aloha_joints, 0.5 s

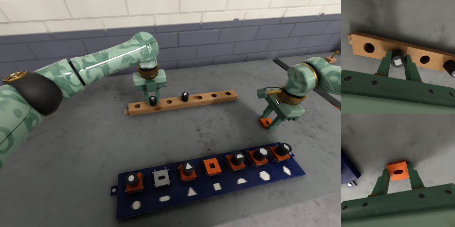R joints 106 62 -109 97 -116 91 -88, 504 -376 16, 0 0 -100, 100 8 0, 39. L joints 92 14 -81 67 118 -113 -79, 591 74 50, -1 -1 -100, 20 -98 1, 29. Torso joints 269. Base. Head 0 49. Camera 173 0 441, 66 0 -75, 0 -100 0
[1.612, 0.236, -1.420, 1.166, 2.058, -1.977, -1.373, 0.26, 1.848, 1.090, -1.896, 1.685, -2.022, 1.580, -1.532, 0.36, 0.269, 0.000, 0.000, 0.000, 0.001, 0.851]

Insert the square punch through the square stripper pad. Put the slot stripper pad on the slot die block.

[1.729, 0.242, -1.433, 1.320, 2.227, -2.077, -1.227, 0.17, 1.867, 1.095, -1.894, 1.690, -2.022, 1.604, -1.543, 0.26, 0.269, 0.000, 0.000, 0.000, 0.004, 0.851]
